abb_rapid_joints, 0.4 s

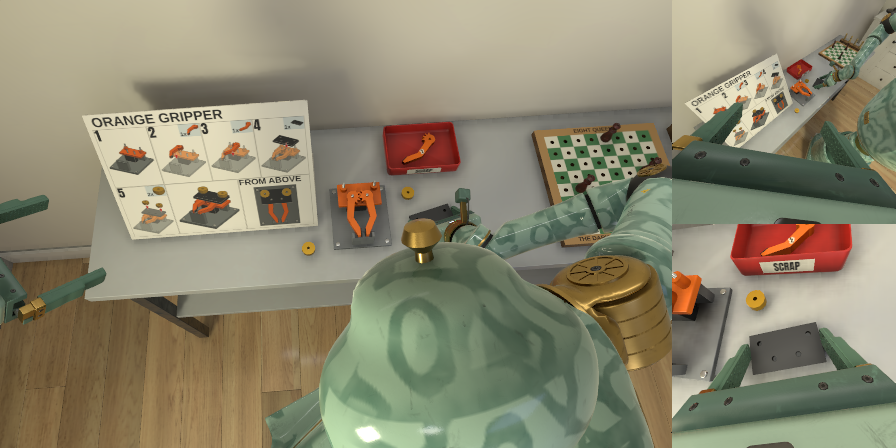R joints 39 64 -95 118 7 -71 -54, 360 -316 16, 64 -10 -76, -16 -99 0, 95. L joints 51 72 -17 113 -86 91 -68, 423 267 466, 27 -77 -57, -96 -24 -13, 110. Torso joints 383. Base. Camera 97 67 993, 34 -17 -93, -47 -88 -1
T_ROB_R: MoveAbsJ [38.8,64.3,-95.3,118.1,7.3,-71.4,-53.6], vmax, fine, tool0;
T_ROB_R: g_MoveTo 94.6;
T_ROB_L: MoveAbsJ [51.3,71.7,-17.3,113.2,-86.4,91.0,-67.8], vmax, fine, tool0;
T_ROB_L: g_MoveTo 110.0;
Set_torso [382.9];
Set_base [0.0,0.0,0.0];

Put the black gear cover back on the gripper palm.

T_ROB_R: MoveAbsJ [40.3,64.7,-93.7,121.5,12.2,-75.2,-54.7], vmax, fine, tool0;
T_ROB_R: g_MoveTo 83.8;
T_ROB_L: MoveAbsJ [51.3,71.8,-17.2,113.2,-86.4,91.0,-67.9], vmax, fine, tool0;
Set_base [0.2,0.2,0.0];
